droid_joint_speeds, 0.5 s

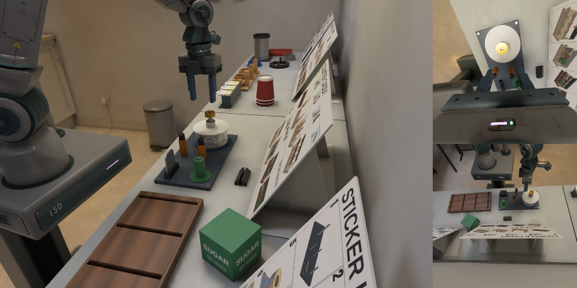R joints -30 19 19 109 -7 53 146, 377 330 942, -1 0 -100, 100 -5 -1, 52. Torso joints 450. Camera 745 -404 1235, -37 80 -48, 92 38 -6

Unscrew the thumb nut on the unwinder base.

[-0.18, 0.14, -0.05, -0.15, -0.03, 0.02, 0.38, 0.52, 0.000]
